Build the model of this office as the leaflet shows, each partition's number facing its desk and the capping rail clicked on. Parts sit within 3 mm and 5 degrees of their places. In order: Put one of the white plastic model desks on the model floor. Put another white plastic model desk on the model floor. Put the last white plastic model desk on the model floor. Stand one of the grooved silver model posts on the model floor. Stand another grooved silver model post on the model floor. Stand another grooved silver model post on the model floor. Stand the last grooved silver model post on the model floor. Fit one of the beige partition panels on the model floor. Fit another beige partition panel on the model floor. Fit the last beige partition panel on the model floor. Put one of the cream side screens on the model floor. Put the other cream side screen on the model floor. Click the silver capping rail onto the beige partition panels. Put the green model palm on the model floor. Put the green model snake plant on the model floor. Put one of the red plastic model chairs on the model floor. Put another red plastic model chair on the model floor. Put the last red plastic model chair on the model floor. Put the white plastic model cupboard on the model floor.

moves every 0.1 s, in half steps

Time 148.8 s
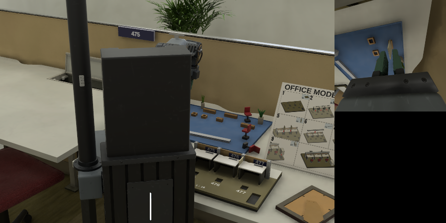C523 R520678739488599506550501587015e500615656

hold
R502502501
hold
hold
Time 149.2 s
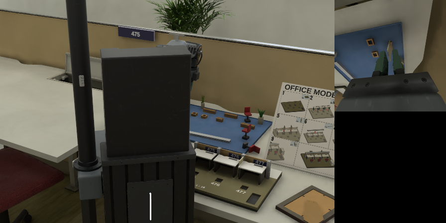C523 R520679739488599506550500587015e500616656

R499504496
R498510493
R499518496
R501524498
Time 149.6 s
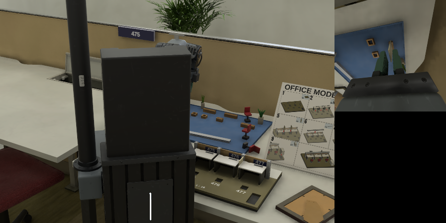C523 R520681738488599506550500587015e500614656

R500522500
R500512500
R500506500
hold
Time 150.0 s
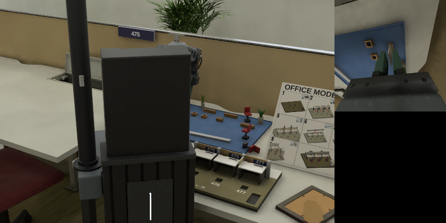C523 R520684738488599506550500587015e500616656

hold
hold
R500500500500500500485
hold
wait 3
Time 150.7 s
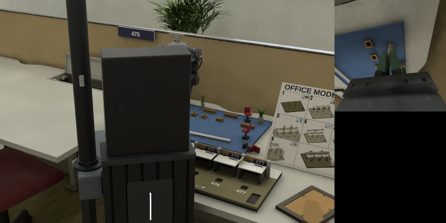C523 R520685738488599506550500587004e500616656

hold
R500498500
R500494500
R498490499
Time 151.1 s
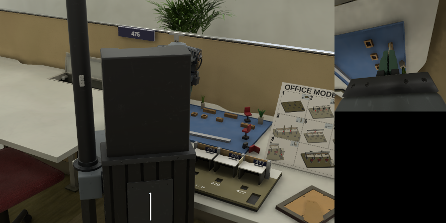C523 R520684738488599506550500587002e500616656

R498486499
R496484499
R497478501
R497478501
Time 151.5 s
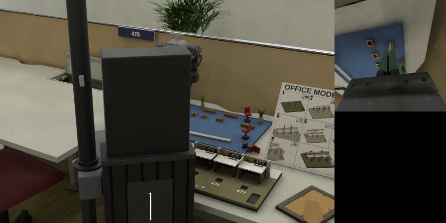C523 R519681738488599507550500587002e499614656

hold
hold
hold
hold
R501482498500498500500
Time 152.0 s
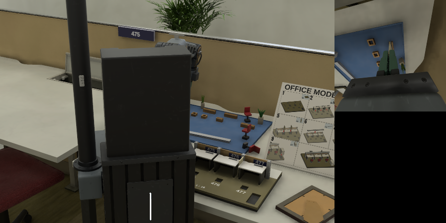C523 R519679738488599506550500587002e499613656

R499464496500496500500
R503442486500492500500
R505432472500488500500
R509430454500484500500
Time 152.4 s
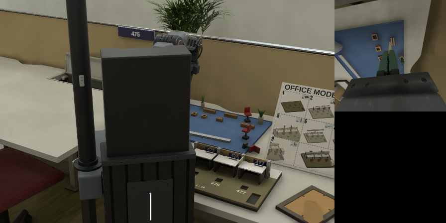C523 R520669736488599506545500589002e499603653

R510440438500480500500
R511452417500476500500
R511460396497472501500
R513466380497468501500
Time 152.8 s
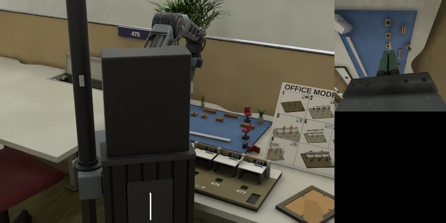C523 R522658719487599504530500596002e499581642

R515474372498464499500
R519486367500458500500
R520496363498454499500
R521502361497450501500
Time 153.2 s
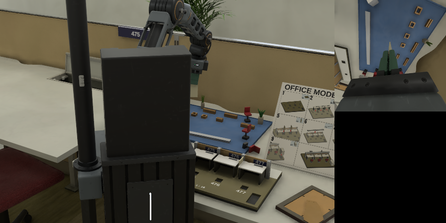C523 R526655692487599501501499600002e498564625

R518502363498446499500
R520500365498444499500
R519498367498442499500
R520500365498444499500
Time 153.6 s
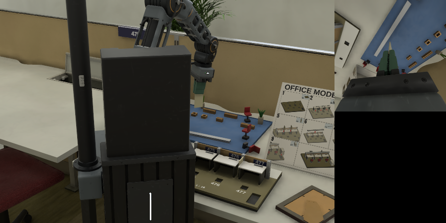C523 R530655663488599495462500593002e496555610

R520502363498448499500
R521504368498454499500
R522504372498458499500
R522506372498462499500
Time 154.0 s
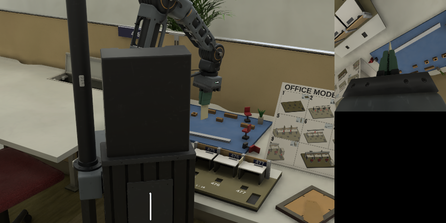C523 R534656635490599492433500574002e491550597

R520508370498466499500
R522510370498472499500
R525514375498476499500
R523522387496480499500
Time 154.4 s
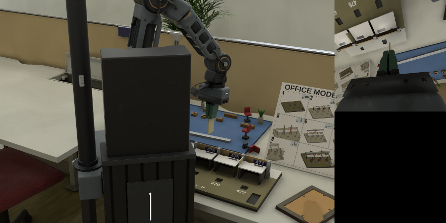C523 R538658609492599490419499559002e488548588

R518530403496484499500
R511536430498488499500
R508542452498492499500
R504538476498496499500
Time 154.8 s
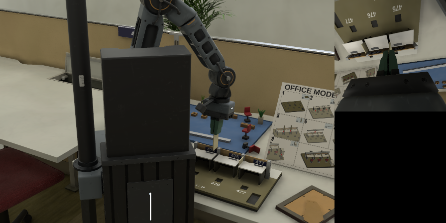C523 R540665593493599489414500551002e493549586

R503530492
R501516498
R500506500
hold
